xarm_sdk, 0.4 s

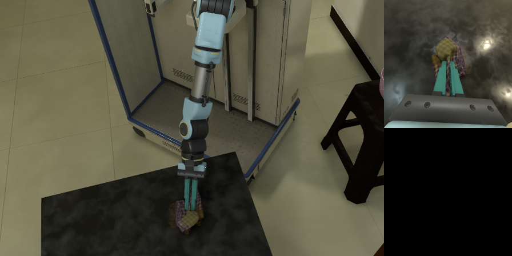R 480 -801 769, 26 -60 -76, -91 -41 1, 7. Camera 952 -1267 1950, -42 47 -77, 82 56 -10
arm.set_servo_cartesian([480.2, -800.9, 768.8, 179.5, -40.6, -65.6])
arm.set_gripper_position(80)

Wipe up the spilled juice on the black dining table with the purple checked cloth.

arm.set_servo_cartesian([511.6, -823.0, 762.3, 179.5, -39.9, -65.4])
arm.set_gripper_position(68)
